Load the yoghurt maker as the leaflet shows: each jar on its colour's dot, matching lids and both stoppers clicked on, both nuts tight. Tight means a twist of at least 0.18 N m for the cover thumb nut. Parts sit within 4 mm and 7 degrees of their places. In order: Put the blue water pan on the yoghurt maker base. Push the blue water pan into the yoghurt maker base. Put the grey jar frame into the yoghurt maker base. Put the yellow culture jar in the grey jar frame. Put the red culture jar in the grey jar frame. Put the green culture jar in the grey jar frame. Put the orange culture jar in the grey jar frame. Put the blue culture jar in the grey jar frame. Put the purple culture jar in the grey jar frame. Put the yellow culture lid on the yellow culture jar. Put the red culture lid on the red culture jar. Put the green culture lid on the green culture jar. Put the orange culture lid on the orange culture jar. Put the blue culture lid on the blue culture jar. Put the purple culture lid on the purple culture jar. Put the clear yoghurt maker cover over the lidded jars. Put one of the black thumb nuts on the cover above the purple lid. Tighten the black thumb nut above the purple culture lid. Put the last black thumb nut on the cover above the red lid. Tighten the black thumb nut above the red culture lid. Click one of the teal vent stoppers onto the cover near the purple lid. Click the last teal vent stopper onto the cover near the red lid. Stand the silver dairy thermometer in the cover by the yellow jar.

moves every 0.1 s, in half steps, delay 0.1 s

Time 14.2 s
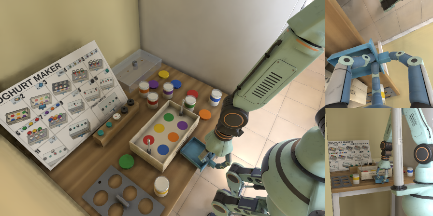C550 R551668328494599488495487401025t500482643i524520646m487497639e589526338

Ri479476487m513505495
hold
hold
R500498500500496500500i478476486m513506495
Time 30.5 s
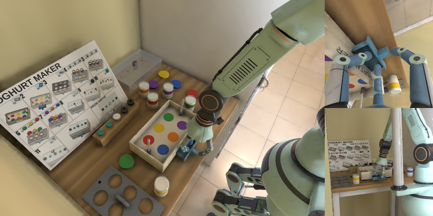C550 R535666339487598485499485401045t500471645i536518647m480508643e584529342

R500494497509504492500m492507502
R500490497514508486500m496504501
R499486496517510483500
R505488488517508486500i499500500
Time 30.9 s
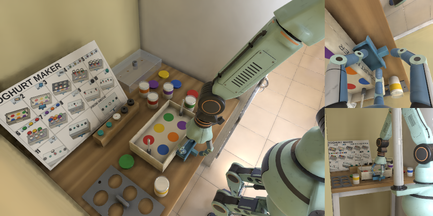C550 R535664339494600493494492400056t500464646i533518647m470518646e585528340

R513492476512506492500
R528496453505504496500m499500501
R539502435
R534514445
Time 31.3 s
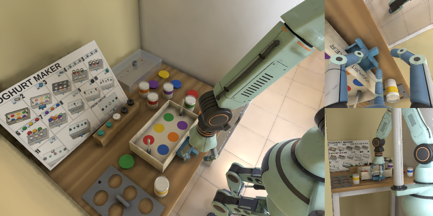C550 R538663333500600500490500400057t500464646i532518647m469518646e586527336

R520524465
R501526489
R487522506
R476512518
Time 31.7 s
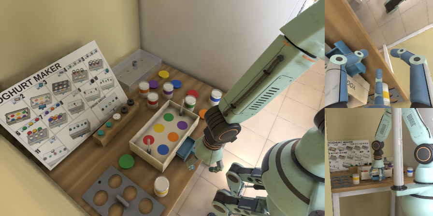C550 R543668325500600500490500400057t500464646i532518647m468518647e584528332

R471504522t500499500
R471500522
R473500518
R480500514
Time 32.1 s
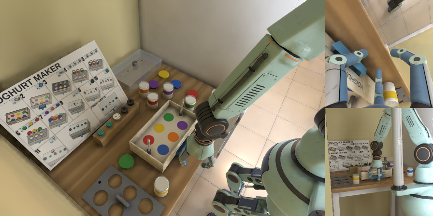C550 R537669330500600500490500400057t500464646i532518647m468518647e580530334

R485500510
hold
hold
R499498498
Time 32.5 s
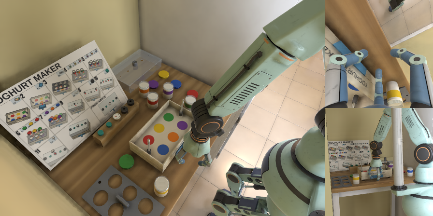C550 R535669331500600500490500401057t500465646i532518647m468518647e579531335

R503496497
R503484497
R500468497500496500500
R488444492500488500500
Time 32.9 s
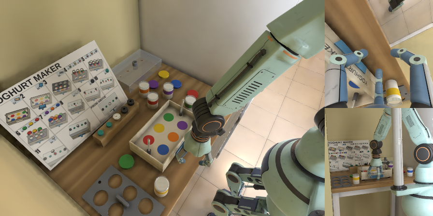C550 R535666331500600500490500400057t500464646i532518647m468518647e580530335

R470430483500480500500t500505500i495497500m505497500
R444440468500470500500
R423464455502464499500t500505500i495497500m505498500
R409482449502462499500t500502500i496498499m503498499
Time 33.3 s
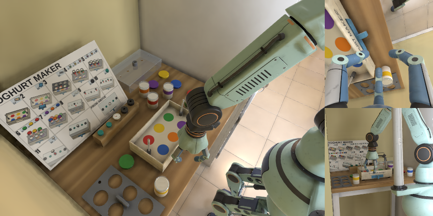C550 R526653326499600500508500400048t500468646i528516647m472516647e586526333

R407494446500458500500t500506498i491495497m509495497
R408498447498456501500t500501500i499500500m501500500
R407498446498454501500m498501501
R407498446500456500500
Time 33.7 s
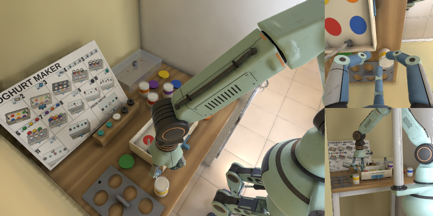C550 R506652314500600500539500408039t500471646i523514646m477513646e574534328

R407500446500456500500
R405504447498458501500
R409510449500460503500
R420532455500464503500
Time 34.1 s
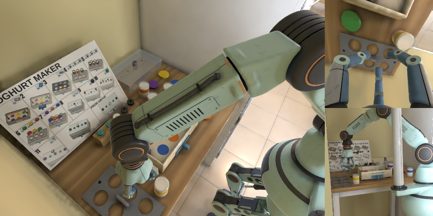C550 R485652302501600500567500426043t500470646i525515647m474515647e561546321

R438552464498470501500
R462554480498480501500
R485542495500488503500
R498522501
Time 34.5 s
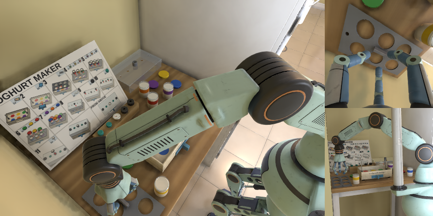C550 R473662296501600500581499441043t500470646i525515647m474515647e550562315

hold
hold
hold
R500510500
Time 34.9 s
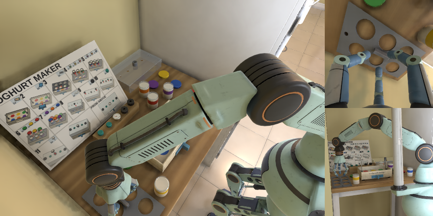C550 R473664296500600500581500442043t500470646i525515647m474515647e550563315

R500520500
R498530501
R498534501
R500532500
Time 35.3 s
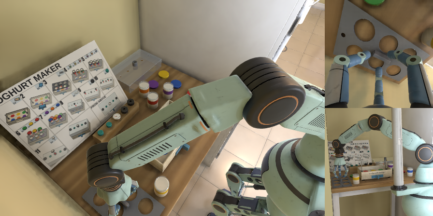C550 R473669296500600500581500442043t500470646i525515647m474515647e549565315

R500524500
R500512500
hold
R500500500t500504500i496497500m505497500
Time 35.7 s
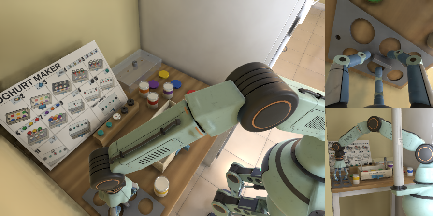C550 R473673296500600500581500442043t500470646i525515647m474515647e547568314

hold
Rt500504500i495497500m505497500
Rt500504500i495497500m505497500
Rt500504500i495497500m505497500
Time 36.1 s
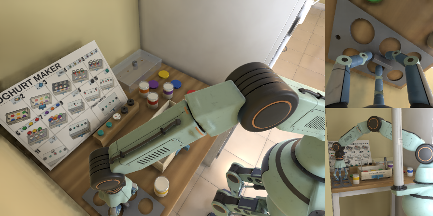C550 R473673296500600500581500442033t500475646i521512647m479512647e547568314

Rt500504500i495497500m505497500
Rt500504501i495497500m505497500
Rt500499500i495497500m505497500
Ri495497500m505497500
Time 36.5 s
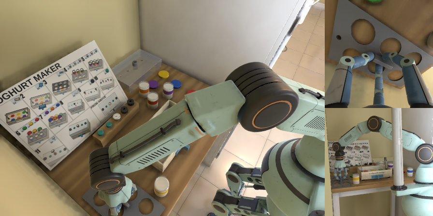C550 R473673296500600500581500442021t500479647i515509647m485509647e547568314

Ri495497500m505497500
Ri495497499m506497499
Rt500501500i498499499m502499499
Rt500505498i493497496m507497496
Rt500510496i487494492m513493492
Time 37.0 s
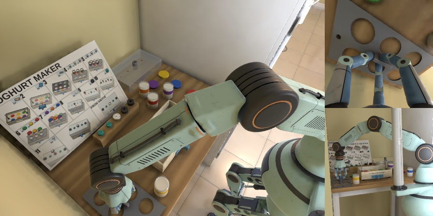C550 R473673296500600500581500442015t500478646i511505647m489506647e547568314

Rt500514494i481490487m519490487
Ri481490487m519490487
hold
Ri481491488
hold
Rm519491488
hold
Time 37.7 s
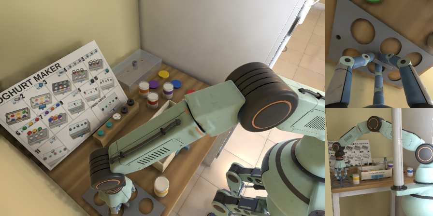C550 R473673296500600500581500442012t500480645i510505646m490505646e547568314

R500496500
R500482500
R501466502
R503446503500508500500
R504430505500516500500
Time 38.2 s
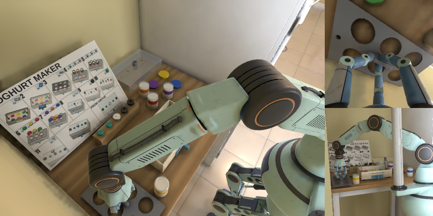C550 R473669296500600500581500442012t500480645i510505646m490505646e548566315

R509416511500526500500
R514406520500534500500
R519412531499538498500
R525424539499538498500
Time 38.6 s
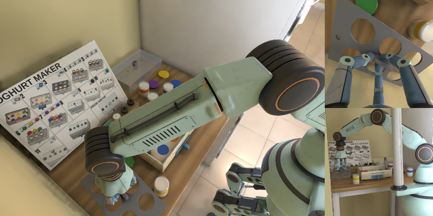C550 R475651299499600500569501428012t500481645i510505646m490505646e554555317

R528436545500538500500
R531444549502538499500
R534454552500538497500
R535462554499538498500
